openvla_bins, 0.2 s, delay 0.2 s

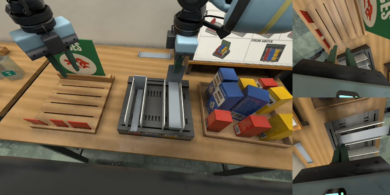R 100 -98 410, 0 58 81, -10 81 -58, 3. L -225 -82 364, 0 58 81, 71 -58 41, 27. Base. Camera 1275, 0 -58 -81

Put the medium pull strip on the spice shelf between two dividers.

128 130 131 128 128 128 1 128 128 128 128 128 128 62 128 128 128
